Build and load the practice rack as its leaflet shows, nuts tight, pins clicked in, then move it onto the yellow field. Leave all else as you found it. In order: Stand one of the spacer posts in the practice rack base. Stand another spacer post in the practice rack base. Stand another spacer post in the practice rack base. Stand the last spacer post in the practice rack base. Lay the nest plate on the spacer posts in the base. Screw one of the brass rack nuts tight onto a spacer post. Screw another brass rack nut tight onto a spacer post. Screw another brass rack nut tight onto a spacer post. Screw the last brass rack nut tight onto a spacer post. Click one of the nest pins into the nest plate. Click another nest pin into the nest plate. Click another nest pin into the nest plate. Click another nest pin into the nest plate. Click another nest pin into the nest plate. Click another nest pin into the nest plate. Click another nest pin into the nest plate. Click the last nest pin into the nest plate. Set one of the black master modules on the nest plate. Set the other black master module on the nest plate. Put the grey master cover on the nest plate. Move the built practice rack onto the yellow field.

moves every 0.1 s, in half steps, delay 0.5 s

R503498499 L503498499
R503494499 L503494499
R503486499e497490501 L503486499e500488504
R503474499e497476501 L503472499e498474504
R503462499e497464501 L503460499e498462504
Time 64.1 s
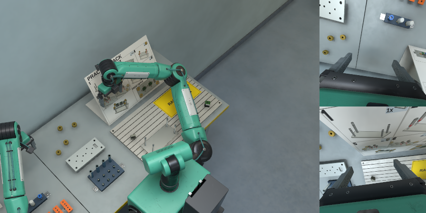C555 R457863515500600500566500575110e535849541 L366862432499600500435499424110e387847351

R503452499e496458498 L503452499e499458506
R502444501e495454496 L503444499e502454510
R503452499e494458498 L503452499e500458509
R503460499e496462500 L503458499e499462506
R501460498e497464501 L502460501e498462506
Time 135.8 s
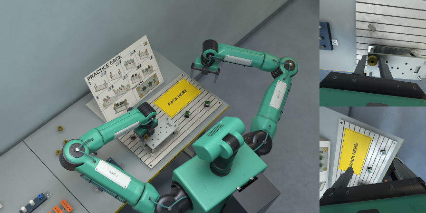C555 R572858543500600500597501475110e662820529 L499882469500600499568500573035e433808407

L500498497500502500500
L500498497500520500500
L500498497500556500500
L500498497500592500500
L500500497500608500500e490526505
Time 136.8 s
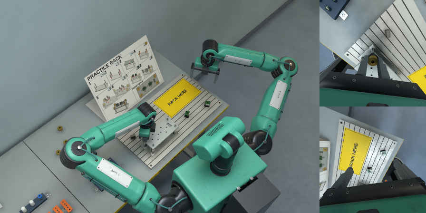C555 R572858543500600500597501475110e662820529 L499882469500600500524500597025e434805407

L501500499501608499500
L501500499501610499500e494524503
L503500500501610499500
L503500500501610499500
L503500500501610499500e494524503
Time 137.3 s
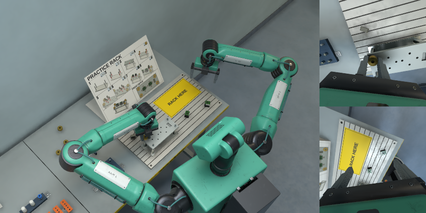C555 R572858543500600500597501475110e662820530 L499882469500600500596500528025e431812407

L504500498501610499500
L504500498499610499500
L503500497499610499500e496520504
L503500497501610499500
L503500497501610499500
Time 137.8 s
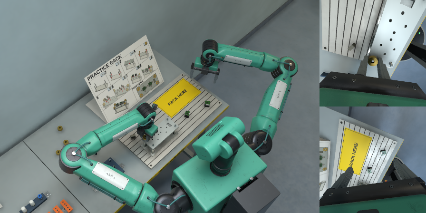C555 R572858543500600500597500475110e662820529 L499882469500600500573500432025e429818408

L503500497501610499500e500520506
L503500497501610499500
L503500497500610500500
L503500497500610500500e499516504
L503500497500610497500
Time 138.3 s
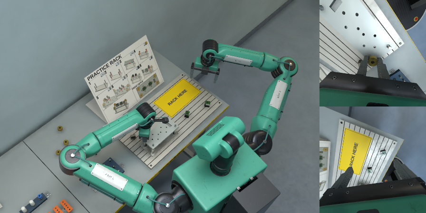C555 R572858543500600500597501475110e662820529 L499882469500600500478500402025e428823408

L503500497500610497500
L501500496501610499500e499516501
L501500496501602499500
L501500496500564500500
L503500497500524500500
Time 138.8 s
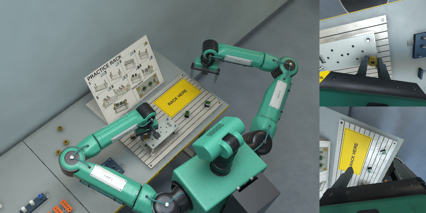C555 R572858543500600500597500475110e662820529 L499882469500600500405500469025e428828409

hold
hold
L501500496500490500515
L501500496500476500510
L501500499500444500500
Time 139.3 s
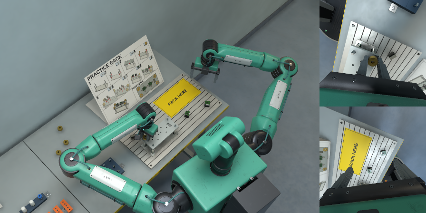C555 R572858543500600500597501475110e662820529 L499882469500600500416500555025e427831410

L501498499500410500500e500484497
L500498497500394500500
L500498497500392500500
L500498497500392500500e503488500
L499498499500390500500
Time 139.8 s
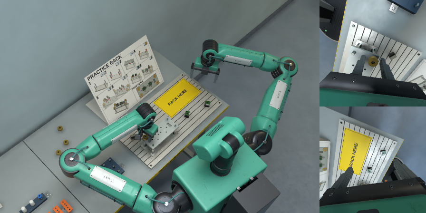C555 R572858543500600500597501475110e662820529 L499882469500600500413500550035e427831410

L500498497500392500500e503482497
L500500497500392500500
L500498497500392500500
L500498497500392500500e503486500
L500498497500392500500
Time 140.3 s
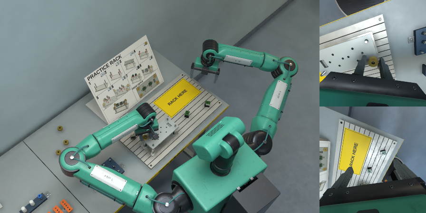C555 R572858543500600500597500475110e662820529 L499882469500600500409500459035e428827409

L500498497500392500500e506482500
L500500497500394500500
L501498499500392500500e504480498
L500498497500392500500
L500498497500392500500
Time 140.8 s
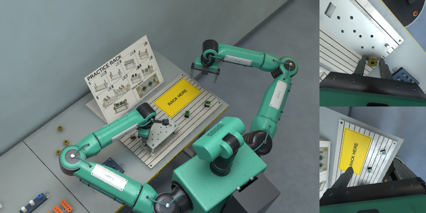C555 R572858543500600500597501475110e662820529 L499882469500600500488500401035e428823409

L500498497500392500500e507478498
L499498499499392501500
L501498499499392501500
L500498497500392500500
L500498497501392501500e508476497
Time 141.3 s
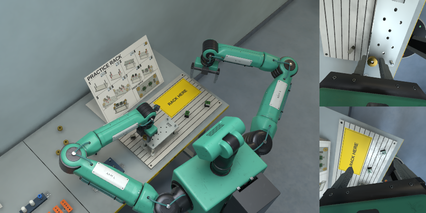C555 R572858543500600500597501475110e662820530 L499883469500600500578500438035e430818408

L500498497500390500500
L500498497500392500500
L500498497499392501500e510474501
L500498497499392501500
L501498499500398500500
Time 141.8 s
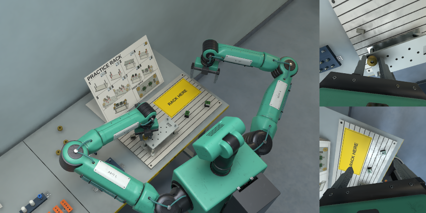C555 R572858543500600500597501475110e662820529 L499882469500600500594500534035e431812407

L500500497500436500500
L500500497500476500466
L500498497500502500500
L499498499500520500500e500500500
L500498497500556500500
